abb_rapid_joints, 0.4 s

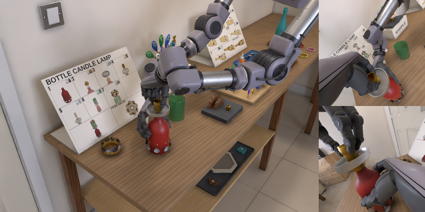R joints 33 -13 35 65 -49 -26, 561 91 90, -22 84 -50, 97 26 0, 73, tips 15 4 125, 25 92 126, 5 93 125, -15 90 122, -37 88 109. L joints 31 3 67 -142 89 104, 560 95 206, 1 1 -100, -22 98 0, 21, tips 16 -28 124, 22 -64 125, 5 -64 125, -11 -40 62, -27 -38 56. Torso joints 548. Base. Camera 851 900 742, -29 -79 -54, -94 35 -1
T_ROB_R: MoveAbsJ [33.3,-12.8,35.4,64.6,-48.6,-26.3], vmax, fine, tool0;
T_ROB_R: g_MoveTo 73.1;
T_ROB_R: Set_thumb [15.2,4.1,125.1];
T_ROB_R: Set_index [24.6,91.8,125.7];
T_ROB_R: Set_middle [5.0,92.7,125.5];
T_ROB_R: Set_ring [-14.6,90.0,121.6];
T_ROB_R: Set_little [-36.6,87.6,109.1];
T_ROB_L: MoveAbsJ [31.3,3.1,66.6,-141.5,89.4,103.5], vmax, fine, tool0;
T_ROB_L: g_MoveTo 20.9;
T_ROB_L: Set_thumb [15.8,-28.4,124.0];
T_ROB_L: Set_index [22.0,-64.3,124.6];
T_ROB_L: Set_middle [5.0,-64.1,124.8];
T_ROB_L: Set_ring [-11.4,-39.9,62.1];
T_ROB_L: Set_little [-27.2,-38.0,56.4];
Set_torso [548.0];
Set_base [0.0,0.0,0.0];

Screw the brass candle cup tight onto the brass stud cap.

T_ROB_R: MoveAbsJ [33.2,-12.8,35.4,64.5,-48.7,-26.1], vmax, fine, tool0;
T_ROB_R: g_MoveTo 58.1;
T_ROB_R: Set_thumb [17.2,33.0,122.1];
T_ROB_R: Set_index [24.6,75.7,125.7];
T_ROB_R: Set_middle [5.0,82.4,124.3];
T_ROB_R: Set_ring [-14.7,85.4,121.8];
T_ROB_R: Set_little [-36.8,87.6,109.1];
T_ROB_L: MoveAbsJ [50.4,0.2,33.4,-149.4,104.7,57.2], vmax, fine, tool0;
T_ROB_L: g_MoveTo 6.3;
T_ROB_L: Set_thumb [15.0,-39.8,121.6];
T_ROB_L: Set_index [22.0,-60.0,123.7];
T_ROB_L: Set_middle [5.0,-58.7,123.0];
T_ROB_L: Set_ring [-11.4,-40.4,58.1];
T_ROB_L: Set_little [-27.2,-39.0,53.3];
